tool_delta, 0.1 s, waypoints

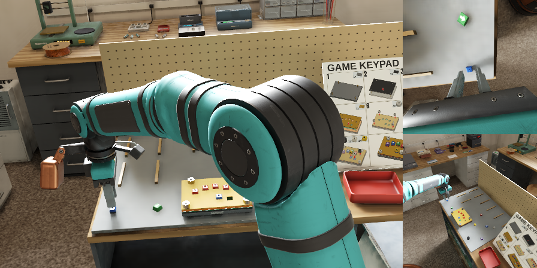R -259 619 816, 0 100 0, 13 0 -99, 27. Base. Camera 1412, -3 49 87, 100 6 0

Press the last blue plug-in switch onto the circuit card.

R496498513499500501500 B500500500
